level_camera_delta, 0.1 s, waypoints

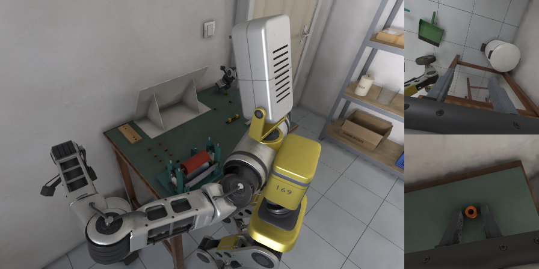R 121 778 1377, -38 82 43, 75 0 66, 32. L -362 664 446, -1 100 0, -68 -1 74, 60. Base. Camera 805, 1 65 76, 100 -2 0

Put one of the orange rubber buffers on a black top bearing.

R500499500500500500468 L500500500501500499500 B500500500
